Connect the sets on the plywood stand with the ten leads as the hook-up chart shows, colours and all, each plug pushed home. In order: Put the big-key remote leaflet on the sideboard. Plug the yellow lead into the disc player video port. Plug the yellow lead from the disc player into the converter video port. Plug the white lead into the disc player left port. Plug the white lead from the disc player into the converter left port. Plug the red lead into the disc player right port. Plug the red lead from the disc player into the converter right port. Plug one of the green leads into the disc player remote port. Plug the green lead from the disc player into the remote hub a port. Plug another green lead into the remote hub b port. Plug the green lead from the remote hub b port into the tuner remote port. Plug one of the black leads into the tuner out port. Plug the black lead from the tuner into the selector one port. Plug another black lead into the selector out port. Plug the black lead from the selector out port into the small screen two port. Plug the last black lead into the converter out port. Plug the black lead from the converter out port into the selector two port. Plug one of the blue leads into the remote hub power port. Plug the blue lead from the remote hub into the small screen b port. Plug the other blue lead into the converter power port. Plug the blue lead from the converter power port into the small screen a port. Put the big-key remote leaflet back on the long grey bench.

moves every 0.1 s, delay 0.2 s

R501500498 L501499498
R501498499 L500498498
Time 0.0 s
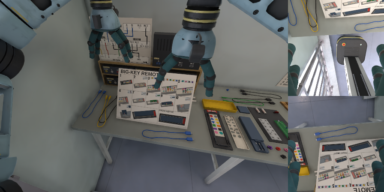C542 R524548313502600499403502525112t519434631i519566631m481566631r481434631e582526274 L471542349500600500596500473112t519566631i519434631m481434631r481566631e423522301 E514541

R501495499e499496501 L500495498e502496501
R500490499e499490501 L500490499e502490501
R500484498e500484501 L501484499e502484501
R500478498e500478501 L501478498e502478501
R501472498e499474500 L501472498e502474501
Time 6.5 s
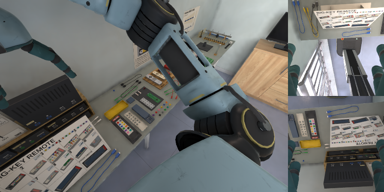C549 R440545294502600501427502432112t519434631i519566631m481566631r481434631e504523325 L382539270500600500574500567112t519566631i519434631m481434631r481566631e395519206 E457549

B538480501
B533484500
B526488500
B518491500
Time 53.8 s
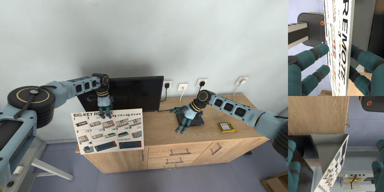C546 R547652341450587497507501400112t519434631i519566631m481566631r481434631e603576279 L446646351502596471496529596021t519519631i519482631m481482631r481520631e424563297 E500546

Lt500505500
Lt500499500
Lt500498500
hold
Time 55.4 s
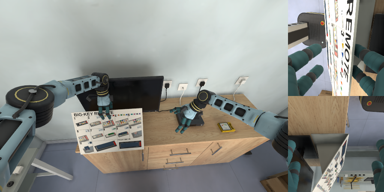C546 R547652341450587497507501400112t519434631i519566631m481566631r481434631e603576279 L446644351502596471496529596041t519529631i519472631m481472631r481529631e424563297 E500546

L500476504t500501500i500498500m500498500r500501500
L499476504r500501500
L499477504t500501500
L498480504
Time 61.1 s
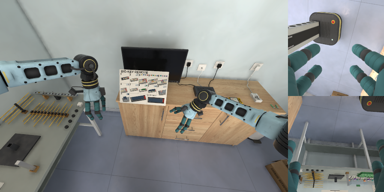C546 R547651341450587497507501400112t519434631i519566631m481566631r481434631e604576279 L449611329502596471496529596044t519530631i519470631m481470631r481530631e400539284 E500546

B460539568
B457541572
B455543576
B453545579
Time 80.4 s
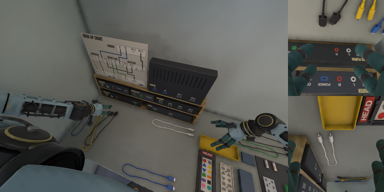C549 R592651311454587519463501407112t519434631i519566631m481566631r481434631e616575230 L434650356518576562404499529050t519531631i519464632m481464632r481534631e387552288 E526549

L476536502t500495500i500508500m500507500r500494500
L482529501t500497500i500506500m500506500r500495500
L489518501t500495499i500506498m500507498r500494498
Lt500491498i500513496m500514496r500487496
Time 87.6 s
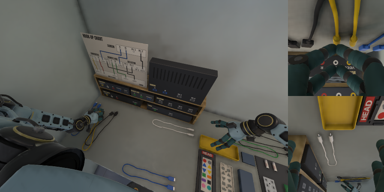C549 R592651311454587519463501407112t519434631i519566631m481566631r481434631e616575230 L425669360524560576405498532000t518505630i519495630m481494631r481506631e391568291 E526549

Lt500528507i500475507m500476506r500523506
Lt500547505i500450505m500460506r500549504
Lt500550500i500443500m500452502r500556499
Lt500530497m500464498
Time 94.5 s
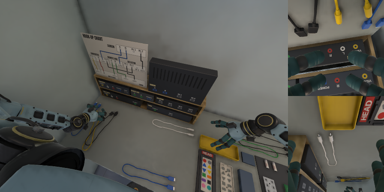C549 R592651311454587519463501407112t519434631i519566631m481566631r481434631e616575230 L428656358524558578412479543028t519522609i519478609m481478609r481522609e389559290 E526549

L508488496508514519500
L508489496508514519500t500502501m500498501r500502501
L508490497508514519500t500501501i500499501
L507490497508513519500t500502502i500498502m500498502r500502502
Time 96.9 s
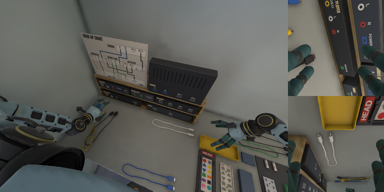C549 R592651311454587519463501407112t519434631i519566631m481566631r481434631e616575230 L439647354525547585547418533071t519544629i519457629m481457629r481543629e388556289 E526549

L499501499509510521500
L498501499509511521500t500503500i500497500m500496500r500503500
L498501499509511520500m500497500
L498502499509511520500t500503500i500496500m500496500r500504500
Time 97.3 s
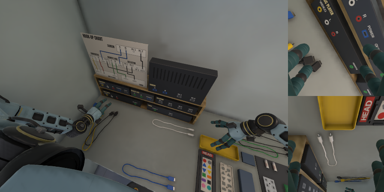C549 R592651311454587519463501407112t519434631i519566631m481566631r481434631e616575230 L439647354524545586565427520076t519546631i519454631m481454631r481546631e388558289 E526549

L497502499509510520500
L497503499509510520500t500503500i500496500m500496500r500504500
L497503499509510520500
L497503499509510520500t500504500i500496500m500496500r500504500
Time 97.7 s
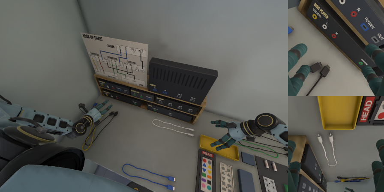C549 R592651311454587519463501407112t519434631i519566631m481566631r481434631e616575230 L438648354524542588582443505083t519549631i519450631m481450631r481550631e388559289 E526549

L496503499509510520500
L496503499509510520500t500504500i500496500m500497500r500504500
L496504499509510520500
L495505500509510521500t500503500i500496500m500496500r500504500
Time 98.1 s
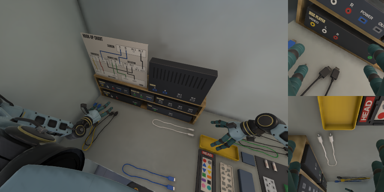C549 R592651311454587519463501407112t519434631i519566631m481566631r481434631e616575230 L437650353525539589592463490090t519553631i519447631m481447631r481553631e389561290 E526549

L494505500509510521500m500497500
L494505501509510520500t500502500m500497500
L495504500508509517500
L496503500506507513500t500501500i500499500
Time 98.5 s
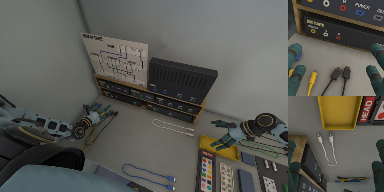C549 R592651311454587519463501407112t519434631i519566631m481566631r481434631e616575230 L435652354527536589596486477098t519557631i519443631m481443631r481557631e389563290 E526549

L498501499504505509500
hold
hold
hold
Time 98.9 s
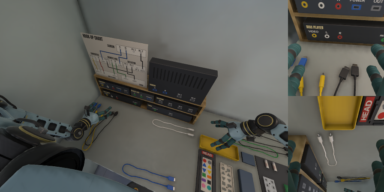C549 R592651311454587519463501407112t519434631i519566631m481566631r481434631e616575230 L434653354529534590595502469100t519558631i519442631m481442631r481558631e389564290 E526549

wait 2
Lt500501500i500499500m500499500r500502500
Lt500504500i500496500m500496500r500504500
Lt500506500i500494500m500494500r500507500
Lt500506500i500494500m500493500r500507500
Lt500504500i500496500
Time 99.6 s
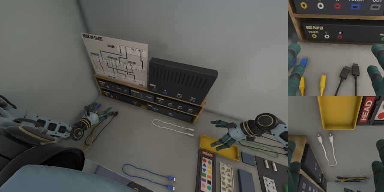C549 R592651311454587519463501407112t519434631i519566631m481566631r481434631e616575230 L434653354529534590595503469103t519560631i519440631m481441631r481559631e389564290 E526549

Lr500502500
hold
L500500499
Lt500496500i500504500m500504500r500496500
L498502499t500494502i500510503m500510503r500490503
L497504500t500497500i500504500m500504500r500496500
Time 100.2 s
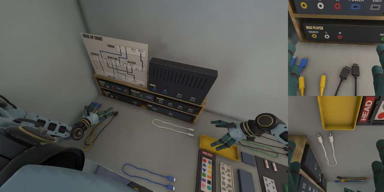C549 R592651311454587519463501407112t519434631i519566631m481566631r481434631e616575230 L434653354529534590595503469112t519566631i519434631m481434631r481566631e389564290 E526549

L495508500t500494500i500501500m500505500r500496500
L493510501t500492502i500512503m500512503r500488503
L492512500t500498499i500502499m500502499r500498499
L491513500500499500500t500492499i500508499m500508499r500492499
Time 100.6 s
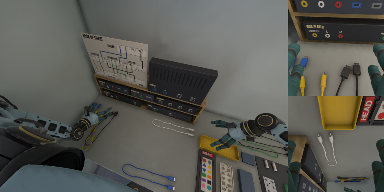C549 R592651311454587519463501407112t519434631i519566631m481566631r481434631e616575230 L433655354529534590595503468103t519559632i519440632m481441632r481559632e390566290 E526549

L492514500i500505497
L492514501t500491499i500508498m500507498r500492498
L492514502t500490499i500510499m500509499r500491499
L492513502t500489500i500512500m500510500r500490500
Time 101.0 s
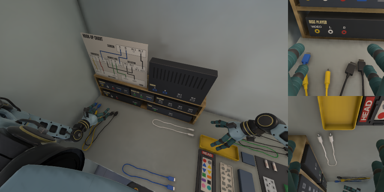C549 R592651311454587519463501407112t519434631i519566631m481566631r481434631e616575230 L431659355528534590595503469087t519551632i519448632m481449632r481551632e390568290 E526549

L492513502t500488500i500513500m500512500r500488500
L492513502t500488500i500512500m500512500r500488500
L494511501t500488500i500512500m500511500r500489500
L495509500t500488500i500512500m500512500r500488500
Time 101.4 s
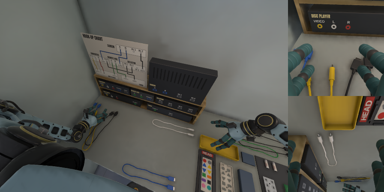C549 R592651311454587519463501407112t519434631i519566631m481566631r481434631e616575230 L428664356528534590595503469058t519537631i519462631m481461631r481539631e392573290 E526549

Lt500488500i500512500m500512500r500488500
L498502499t500495500i500511500m500513500r500488500e503501504
Lt500495500i500505500m500506500r500494500
Lt500497500i500505500m500505500r500494500
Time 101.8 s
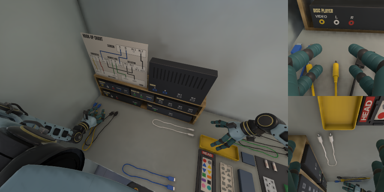C549 R592651311454587519463501407112t519434631i519566631m481566631r481434631e616575230 L426667356528534590595503469033t519523631i519474631m481473632r481527631e393575290 E526549

Lt500494498i500507497m500508497r500492497
Lt500499500i500501500m500502500r500498500
Li500500501
Li500499501
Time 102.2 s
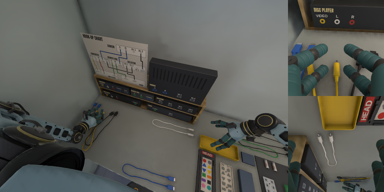C549 R592651311454587519463501407112t519434631i519566631m481566631r481434631e616575230 L426667356528534590595503469020t519518631i519482631m481482631r481518631e393575291 E526549

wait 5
L501500500
L501501501
L502503502
L503504503
L503505503
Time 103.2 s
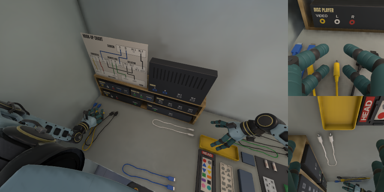C549 R592651311454587519463501407112t519434631i519566631m481566631r481434631e616575230 L426668356528534590595503469020t519518631i519482631m481482631r481518631e393575291 E526549

L502506503
L501506502
L501506502
L501506502
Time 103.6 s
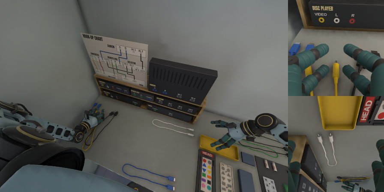C549 R592651311454587519463501407112t519434631i519566631m481566631r481434631e616575230 L427669358528534590595503469020t519518631i519482631m481482631r481518631e394577291 E526549

L501506501
L500506500
L500506499
L500507499
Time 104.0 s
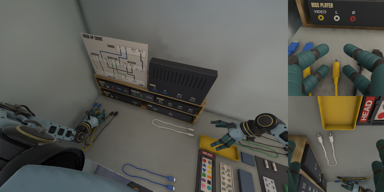C549 R592651311454587519463501407112t519434631i519566631m481566631r481434631e616575230 L427672359528534590595503469020t519518631i519482631m481482631r481518631e396579291 E526549

L500507499
L500506498
L500505498
hold
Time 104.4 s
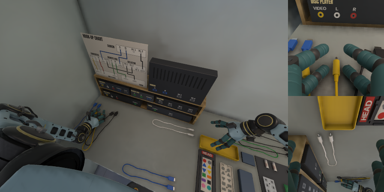C549 R592651311454587519463501407112t519434631i519566631m481566631r481434631e616575230 L427674359528534590595503469020t519518631i519482631m481482631r481518631e397582291 E526549

L500499499
hold
Lm500501499
hold
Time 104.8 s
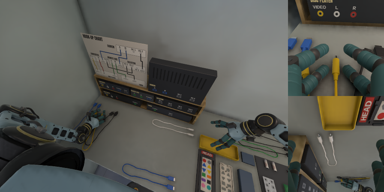C549 R592651311454587519463501407112t519434631i519566631m481566631r481434631e616576231 L427675359528534590595503469020t519518631i519482631m481482631r481518631e397582292 E526549

hold
Lr500500499
Lt500495500i500505500m500504500r500494499
Lr500495500
Lt500495500
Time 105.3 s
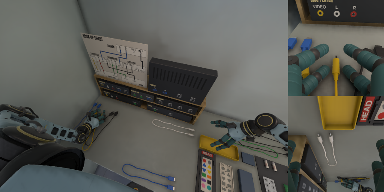C549 R592651311454587519463501407112t519434631i519566631m481566631r481434631e616575230 L427674358528534590595503469020t519518631i519482631m481483631r481518631e397582291 E526549

Lt500495500i500505500m500504500r500496500
Lt500495500i500505500m500504500r500495500
Lt500495500i500505500m500504500r500495500
Lt500495500i500505500m500499500r500500499
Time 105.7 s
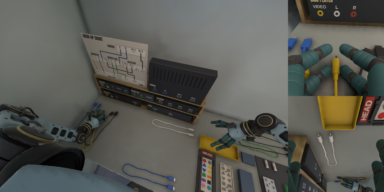C549 R592651311454587519463501407112t519434631i519566631m481566631r481434631e616575230 L427674358528534590595503469007t519511631i519488631m481487631r481513631e397582291 E526549

Lt500495500i500505500r500501499
Lt500498499i500502499m500504499r500495498
Lt500492495i500513493m500516493r500483493
Lt500483489i500526483m500529484r500470484
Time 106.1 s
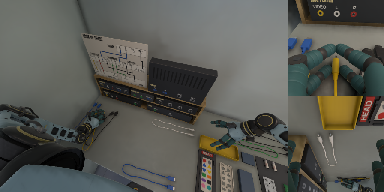C549 R592651311454587519463501407112t519434631i519566631m481566631r481434631e616575230 L427674358528534590595503469000t519506632i519492631m481486631r481513631e397581291 E526549

Lt500476484i500535473m500538474r500462473
Lt500478485i500534474
Lr500464474
hold
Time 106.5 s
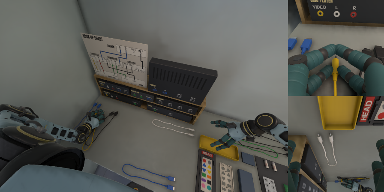C549 R592651311454587519463501407112t519434631i519566631m481566631r481434631e616575231 L427674359528534590595503469000t519504629i519494630m481489631r481509630e397581291 E526549

L500498499t500479486
L500494498
L500490499
L501486502500501499500
L503484505
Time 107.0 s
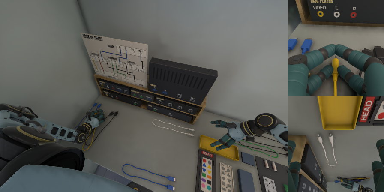C549 R592651311454587519463501407112t519434631i519566631m481566631r481434631e616575230 L427674358528534590595503469000t519504629i519494630m481489631r481509630e396581291 E526549

L504483507
L504485506500500500500
L502490504
hold
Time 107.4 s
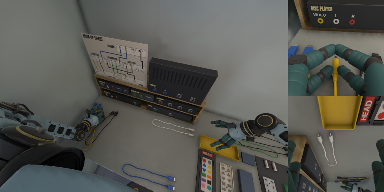C549 R592651311454587519463501407112t519434631i519566631m481566631r481434631e616575230 L428669360529534589595502469000t519504629i519494630m481489631r481509630e395577291 E526549

hold
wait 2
L498497503501500501500
L496495507501501502500
L494493513502501504500
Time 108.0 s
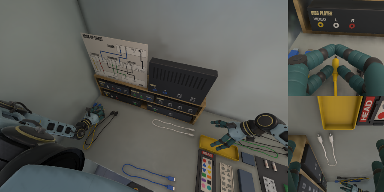C549 R592651311454587519463501407112t519434631i519566631m481566631r481434631e616575230 L428667361529534589595502469000t519504629i519494630m481489631r481509630e394576292 E526549

L492492518503502505500
L492493522504502506500
L492494524504502506500
L492496525504502506500
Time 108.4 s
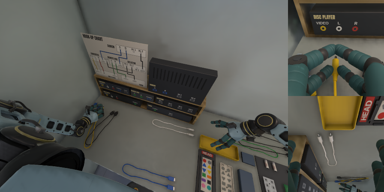C549 R592651311454587519463501407112t519434631i519566631m481566631r481434631e616575230 L426666365528534590595506468000t519504629i519494630m481489631r481509630e394575292 E526549

L492497525503502506500
L494500525502501505500
L496502524
L497504521
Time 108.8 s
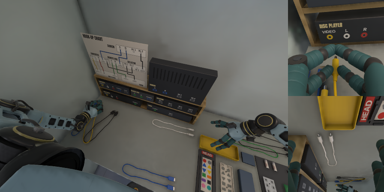C549 R592651311454587519463501407112t519434631i519566631m481566631r481434631e616575230 L423664374529532590593514466000t519504629i519494630m481489630r481509630e396577294 E526549

L499504517
L499503510
L500501505
hold
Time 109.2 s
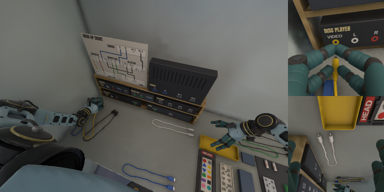C549 R592651311454587519463501407112t519434631i519566631m481566631r481434631e616575230 L422666380528532591592516465000t519504629i519494630m481489630r481509630e398580295 E526549

hold
hold
hold
hold
L501499500
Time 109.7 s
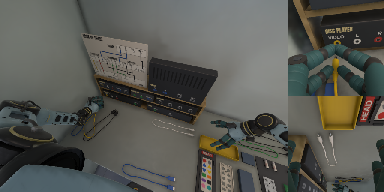C549 R592651311454587519463501407112t519434631i519566631m481566631r481434631e616575230 L422666382528532591593516466000t519504629i519494630m481489630r481509630e399581295 E526549

L501499502
L502499505
L504499507
L505499509
L505499509499500501500
L505498509
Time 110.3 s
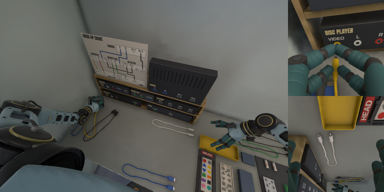C549 R592651311454587519463501407112t519434631i519566631m481566631r481434631e616575230 L423666383528532591593516466000t519504629i519494630m481489630r481509630e400581296 E526549

L505498509
L505498509
L504499509
L503498508
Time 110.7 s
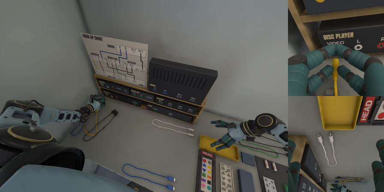C549 R592651311454587519463501407112t519434631i519566631m481566631r481434631e616575230 L424666387528533590592517466000t519504629i519494630m481489630r481509630e401582297 E526549

L503498507499500500500
hold
hold
hold
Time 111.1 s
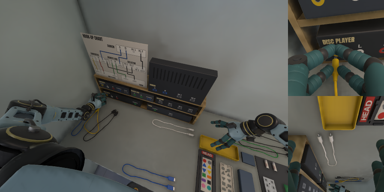C549 R592651310454587519463501407112t519434631i519566631m481566631r481434631e616575230 L425666390528533590592516465000t519504629i519494630m481489630r481509630e403583298 E526549

hold
L500500500500500501500
L501500500
L501501500499501501500
L502500500
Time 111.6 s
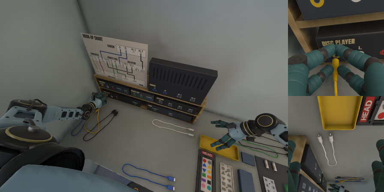C549 R592651310454587519463501407112t519434631i519566631m481566631r481434631e616575230 L426666390528534590592517465000t519504629i519494630m481489630r481509630e403583298 E526549

L501500500499501501500
L501500501499500501500
L501500500
hold
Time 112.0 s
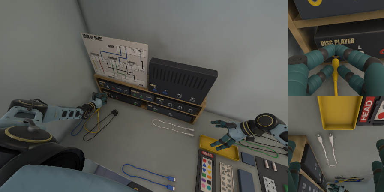C549 R592651310454587519463501407112t519434631i519566631m481566631r481434631e616575230 L426667391528535589592517464000t519504629i519494630m481489630r481509630e403583298 E526549

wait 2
L500499499
L500499500
L501500501
L502500502
L502499502
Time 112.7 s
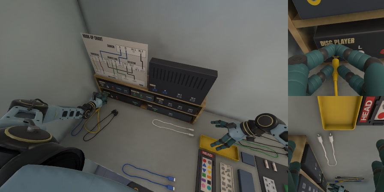C549 R592651310454587519463501407112t519434631i519566631m481566631r481434631e616575230 L426667391528536589592517465000t519504629i519494630m481489630r481509630e404583299 E526549

L502499502
L502499502
L502499502m500530478r500470477
L502499503
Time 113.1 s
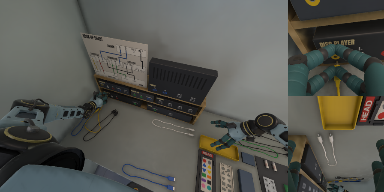C549 R592651310454587519463501407112t519434631i519566631m481566631r481434631e616575230 L427667392528536589592517465000t519504629i519494630m481495628r481504628e404584299 E526549

L502499502
L502500502
L501500502
L501499502
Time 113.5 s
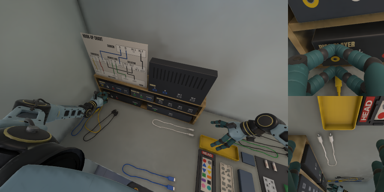C549 R592651310454587519463501407112t519434631i519566631m481566631r481434631e616575230 L427667393528536589592517464000t519504629i519494630m481495628r481504628e405584299 E526549

L501499503
L501499504
L502499504t500500502i500501502m500499503r500501503
L503499505
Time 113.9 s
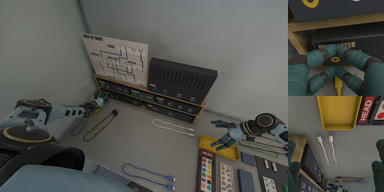C549 R592651311454587519463501407112t519434631i519566631m481566631r481434631e616575231 L427667394528536589592517465000t519504629i519495629m481495628r481504628e406585300 E526549

L500500500m500501502
L501500501t500496498i500507497m500508497r500493497
L501500501t500485492i500523487m500523487r500477487
Lt500476485i500535475m500534475r500466475
